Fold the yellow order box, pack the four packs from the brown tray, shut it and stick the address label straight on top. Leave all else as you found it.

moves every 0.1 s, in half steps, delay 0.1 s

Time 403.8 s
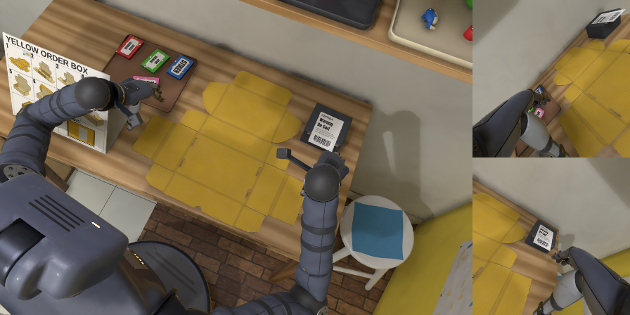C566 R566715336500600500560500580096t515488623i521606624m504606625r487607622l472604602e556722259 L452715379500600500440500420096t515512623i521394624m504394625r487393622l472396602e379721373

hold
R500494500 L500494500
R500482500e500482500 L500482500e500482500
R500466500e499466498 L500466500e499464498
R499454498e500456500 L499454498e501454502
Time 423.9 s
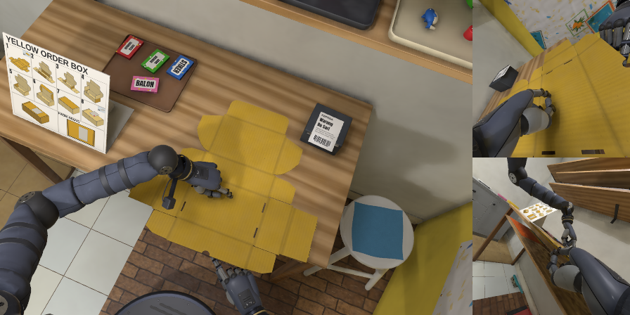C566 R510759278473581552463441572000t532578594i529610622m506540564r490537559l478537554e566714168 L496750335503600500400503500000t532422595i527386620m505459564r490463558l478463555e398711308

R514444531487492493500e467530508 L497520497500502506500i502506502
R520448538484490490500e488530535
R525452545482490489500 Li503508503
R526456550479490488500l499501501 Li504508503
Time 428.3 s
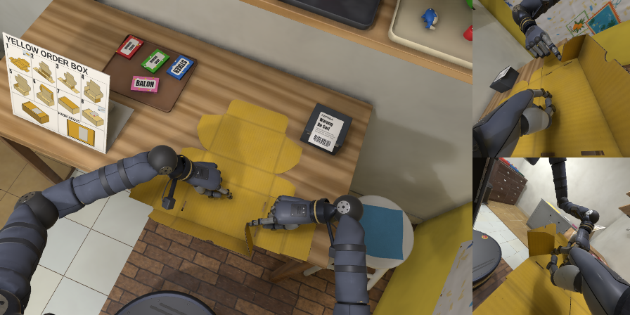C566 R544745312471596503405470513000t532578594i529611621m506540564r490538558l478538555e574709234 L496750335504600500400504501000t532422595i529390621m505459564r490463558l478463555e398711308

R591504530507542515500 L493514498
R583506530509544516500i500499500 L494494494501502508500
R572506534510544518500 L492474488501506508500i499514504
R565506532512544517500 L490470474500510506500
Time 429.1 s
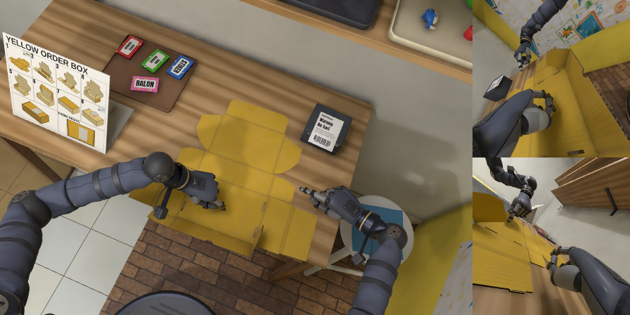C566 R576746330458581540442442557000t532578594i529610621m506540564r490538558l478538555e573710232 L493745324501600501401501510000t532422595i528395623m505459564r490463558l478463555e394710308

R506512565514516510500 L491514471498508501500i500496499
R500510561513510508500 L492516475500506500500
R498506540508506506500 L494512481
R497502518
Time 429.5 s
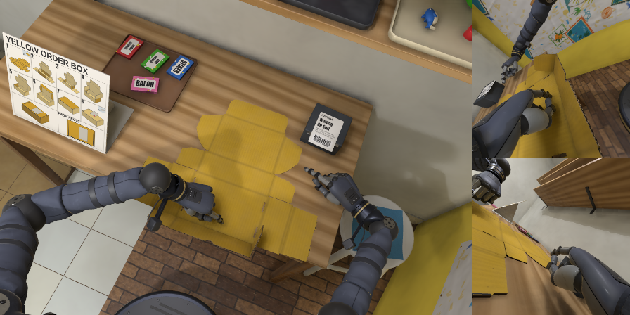C566 R577748344456573553454431556000t532578594i529610621m506540564r490538558l478538555e568705247 L491747317500600500401500516000t532422595i529390622m505459564r490463558l478463555e391711306

hold
hold
L499504490498500501500
L496510480
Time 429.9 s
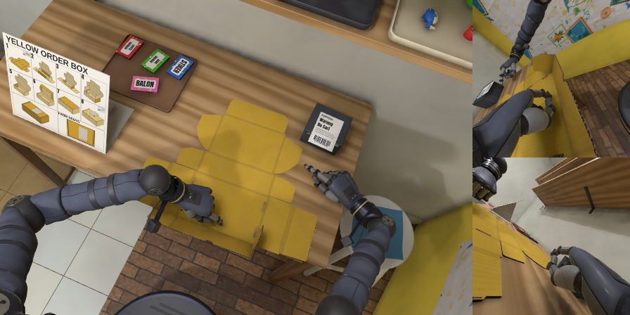C566 R577748345456572553454431556000t532578594i529610621m506540564r490538558l478538555e567703251 L491748317500600500401500516000t532422595i529390622m505459564r490463558l478463555e391712305

L495512485
R499500498 L498510494
L499512498
L500516500i501501500
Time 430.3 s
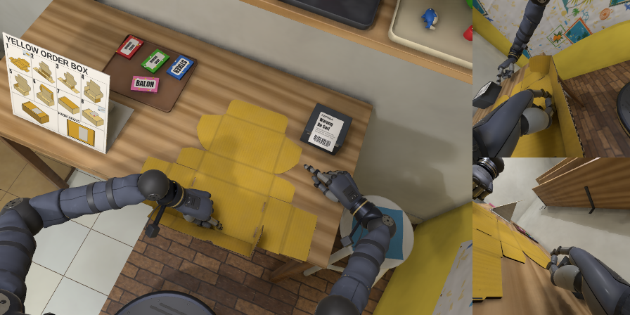C566 R577748345457573553454431556000t532578594i529610621m506540564r490538558l478538555e567703251 L490749314501600500401501516000t532422595i528389621m505459564r490463558l478463555e390713304

L500520500
L499522498
hold
R499502503 Li501502501
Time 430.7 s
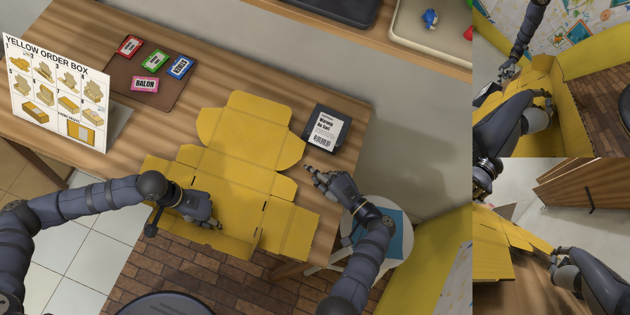C566 R577748344457573553454431556000t532578594i529610621m506540564r490538558l478538555e567703251 L490750314503600499401504516000t532422595i529389621m505459564r490463558l478463555e389713303

R478504509501496502500
R455504516503492503500 Li500503501
R443504520505490503500 Li499504502
R441504519503490501500 Li499505502
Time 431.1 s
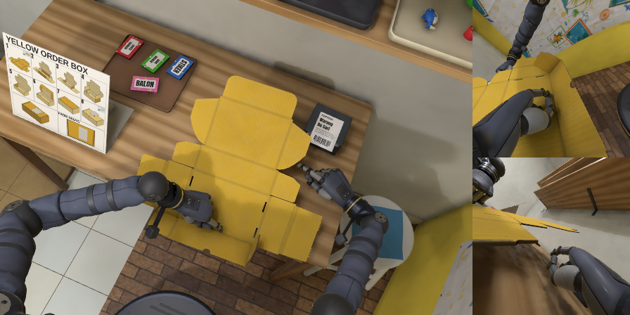C566 R570749347454571553453430553000t532578594i529610621m506540564r490538558l478538555e565704252 L490752314502600499401503516000t532422595i530388620m505459564r490463558l478463555e389714303

R443502518503490501500 Li498505502
R443502520503490503500
R443502520503490503500 Li497506502
R445502518503490503500 L499508503i497506502
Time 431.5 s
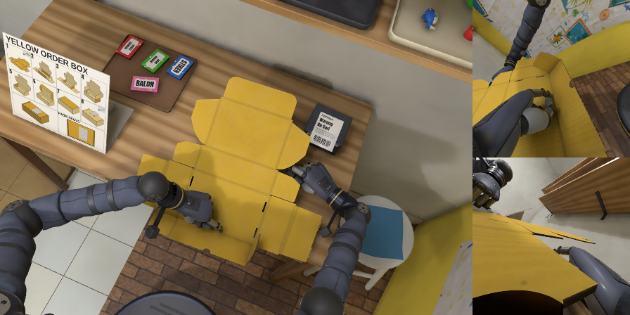C566 R557749351448569551450428548000t532578594i529610621m506540564r490538558l478538555e560705255 L490751314502600499401502516000t532422595i530388621m505459564r490463558l478463555e389714303

R465504509 L499502503
R489502504 L499496504i497507502
L499492504
L501488504501496504500i497506502
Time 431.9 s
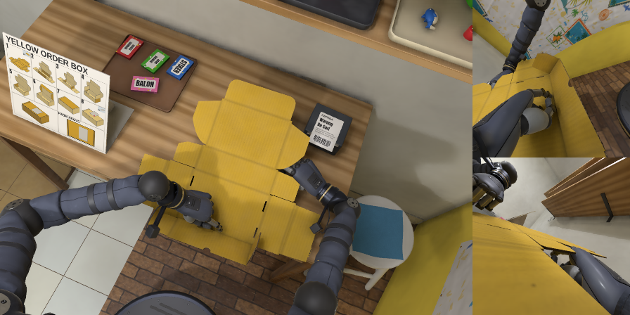C566 R551750353446568550449427546000t532578594i529610621m506540564r490538558l478538555e556705258 L490750314501600499401502516000t532422595i529391621m505459564r490463558l478463555e390713303

L509474501501486502500i498505502
L520464498500472500500i499499500
L534472495501460497500i501495499
L544488494501452496500i502494498
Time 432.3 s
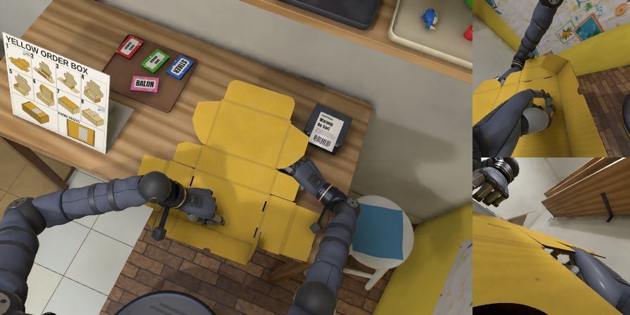C566 R551750353446568550450427546000t532578594i529610621m506540564r490538558l478538555e556705258 L493745314501600499400501501000t532422595i527395623m505459564r490463558l478463555e392713304

L550498493502450493500
L552500492504450492500
L551504488506448492500
L550508484508448491500
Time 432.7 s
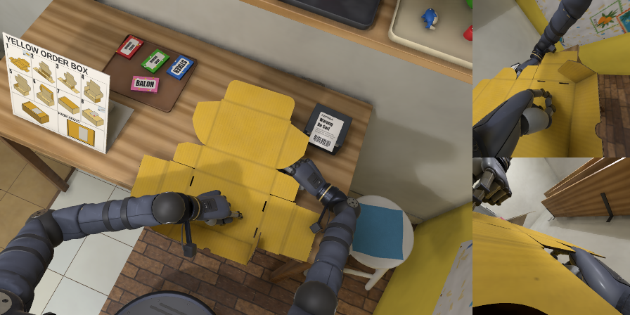C566 R551750353446568550450427546000t532578594i529610621m506540564r490538558l478538555e556705258 L504744313506600502407506463000t532422595i529390621m505459564r490463558l478463555e401720299

L550508484507450489500
L546510486507452489500
L540516487508456491500
L532522490506464494500e546520460
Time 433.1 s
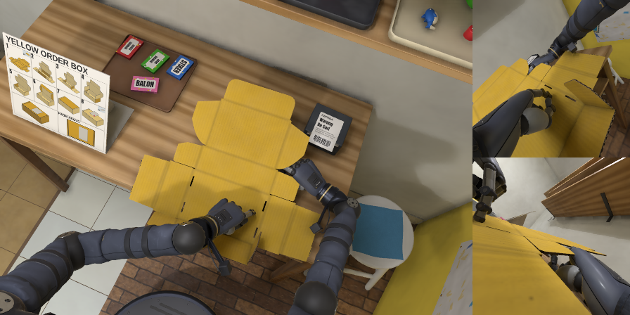C566 R551750353446568550450427546000t532578594i529610621m506540564r490538558l478538555e556705258 L515746310512599510428516432000t532422595i529391621m505459564r490463558l478463555e414729288

L519528494504480499500
L508532499501494502500
L503536501
Ri501502499 L499540503
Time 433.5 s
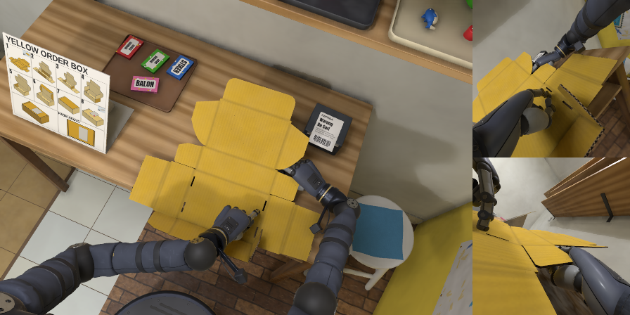C566 R551750352446568550450427545000t532578594i529609622m506540564r490538558l478538555e556706258 L519749309514598516439521424000t532422595i528388620m505459564r490463558l478463555e420732282

L498542501i502503502
L496540501i502504502
Ri500502499 L496532501
Li502508503
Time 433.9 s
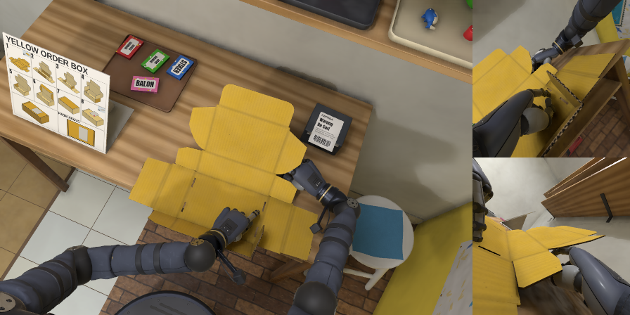C566 R551750353446568550450426545000t532578594i529610621m506540564r490538558l478538555e556706258 L519754309515598516439522424000t532422595i529384619m505459564r490463558l478463555e418733280

hold
hold
L501522497494500508500i501509504
R502498499497498499500 L503526497494498508500i501510504
R500480487492492496500e517510476 L503526497i501511504
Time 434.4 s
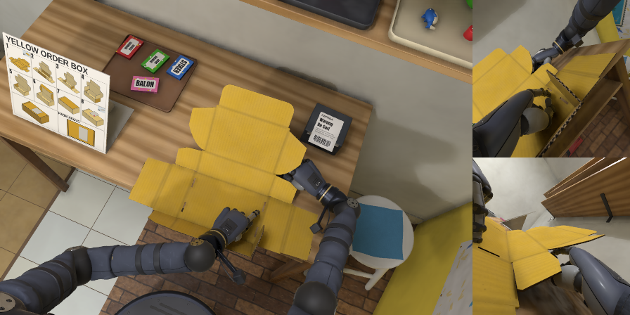C566 R550749352446568550450426545000t532578594i529611621m506540564r490538558l478538555e556706258 L519754309515597517439523424000t532422595i529385619m505459564r490463558l478463555e418733280

R498464475487484493500i500500501e529518459 Li502512505
R495462466483478493500e530504474 Li502513505
R494464462480472496500i500499500e523484495 Li502514505
R496468459481468493500i500499500 Li502513504
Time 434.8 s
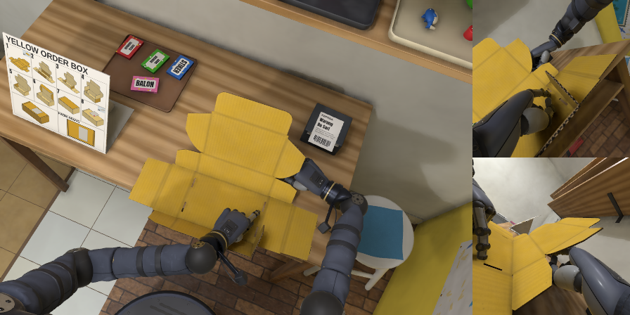C566 R549743347443574537442432545000t532578594i529611622m506540564r490538558l478538555e561707253 L520754309516597518441524423000t532422595i528386620m505459564r490463558l478463555e419733279

R495472458486464488500 Li502513504
R496478453496462480500i501501499 Li502514505
R494484449504462478500t501500499 Li502515505
R494502447507470481500 Li502516505
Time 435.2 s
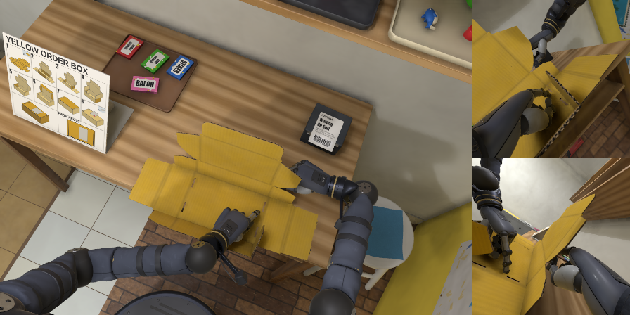C566 R548737336444582515425443534000t532578595i529610622m506540564r490538558l478538555e565702253 L520754309516597518441524423000t532422595i529387620m505459564r490463558l478463555e419733279

R494518449509480489500
R496532453506488494500i501499501 Li501517505
R496536459i502498501 Li501517505
R497526478 Li501518505
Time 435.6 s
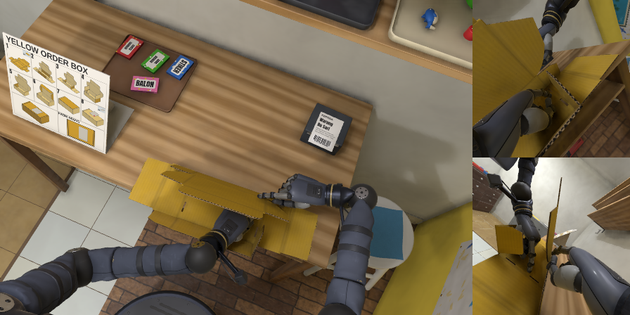C566 R546740325452587511415450518000t533578594i528613620m506540564r490538558l478538555e568707245 L520754309516597518441524423000t532422595i529388620m505459564r490463558l478463555e419733279

R504510499i502494502
R519500534499508498500 Li501518505
R536498562498520492500i500494502 Li500519505
R549510562495536491500i500496502
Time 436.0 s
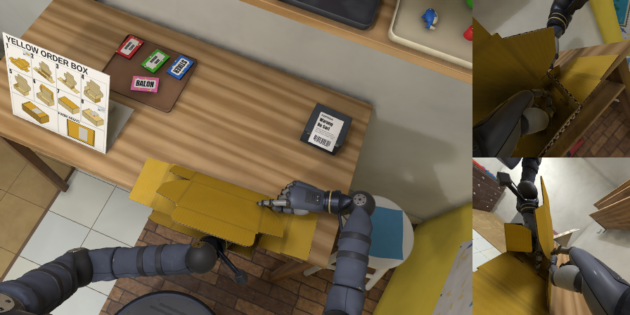C566 R547742324452587512415451520000t533578594i530610621m506540564r490538558l478538555e568708244 L520754309516597518441524423000t532422595i529388620m505459564r490463558l478463555e419733279

R557526547494546489500i499500500
R558540536493546485500i499502499 Li500519505
R556546531492542482500e512502486 L496524495
R553552527490536480500i500502500 L487496500491508511500
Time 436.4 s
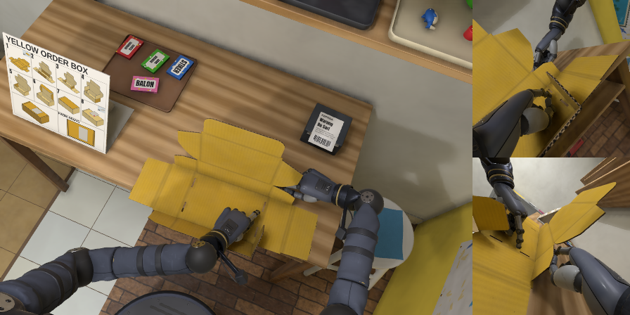C566 R559747336465592520421460547000t533578594i529608622m506540564r490538558l478538555e568706246 L520754310516597518441524423000t532422595i529389621m505459564r490463558l478463555e419733279

R546550521488528483500i500501500 L477472505492514513500i501520505
R529532512493516490500 L457476524492524513500i499515504
L439490538492534513500i499501501
Ri498495502 L428496546491538511500i499490498e415460563
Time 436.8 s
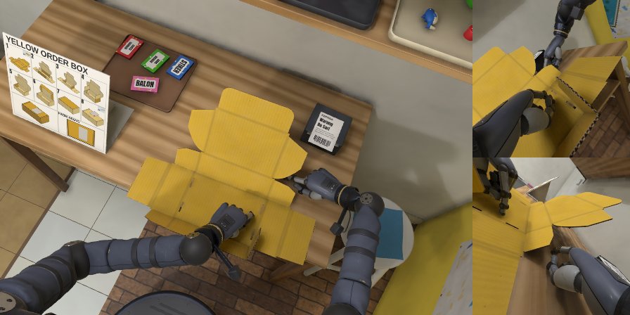C566 R568756340478596519429472564000t533578594i531616619m506540564r490538558l478538555e569704247 L515749311512598513433518428000t532422595i530408626m505459564r490463558l478463555e415731284

Ri497495502 L429496548492538509500i499487497e412452561
Ri497494503 L428494546492540509500i499490497
Ri496494503 L432494543492538509500i500491497
Ri496493503 L448504533494528506500
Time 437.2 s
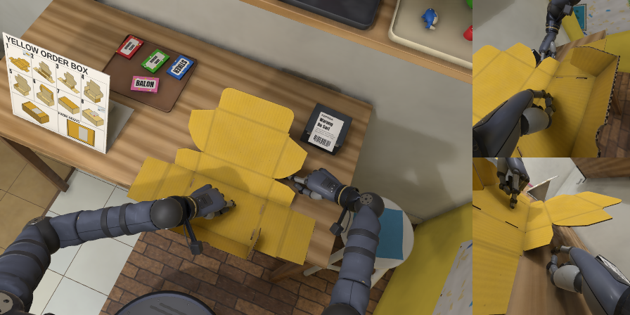C566 R569756340479596519429471564000t533578594i531616618m506540564r490538558l478538555e569705246 L499748321507600505414509450000t532422595i528396623m505459564r490463558l478463555e397721297

Ri495491504 L467518523497516503500
Ri496490504 L484528516498508501500
Ri495490504 L495530510
Ri496489504 L497526505
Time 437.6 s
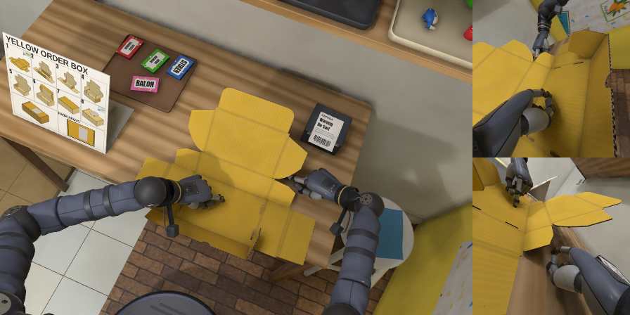C566 R568755340479596519429471564000t533578594i530615619m506540564r490538558l478538555e569705247 L491750326506600502407506464000t532422595i529389621m505459564r490463558l478463555e388716300

Ri496488504 Li498502501
Ri497487504
L501520504
R505514496497502497500i497487504 Li497505502
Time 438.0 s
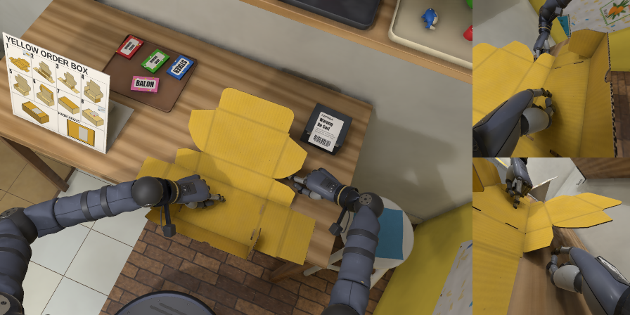C566 R568755340479596520429471564000t533578594i528612620m506540564r490538558l478538555e569705247 L490751326509600502407509464000t532422595i530387620m505459564r490463558l478463555e387716299

R501512470497506497500
R498508442495510497500i498487505 Li497505502
R497494430495508497500 Li496505503
R494480435497504499500i500488504 Li496506503
